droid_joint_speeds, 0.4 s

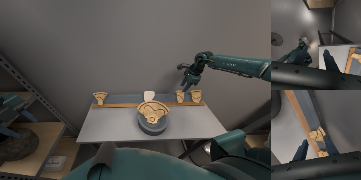R joints 108 73 -117 89 -82 73 -54, 470 -453 142, 11 7 -99, 92 -39 8, 47. L joints -36 110 37 121 -76 81 -78, 366 330 212, 0 -1 -100, 87 -49 1, 47. Torso joints 449. Base. Head -15 42. Camera 110 -22 533, 72 -19 -67, -26 -97 0

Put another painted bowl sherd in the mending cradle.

[-0.06, -0.08, -0.20, -0.02, -0.27, -0.33, -0.23, 0.58, 0.00, 0.00, 0.00, 0.00, 0.00, 0.00, 0.00, 0.58, -0.001, 0.000, 0.000, 0.000, 0.00, 0.00]
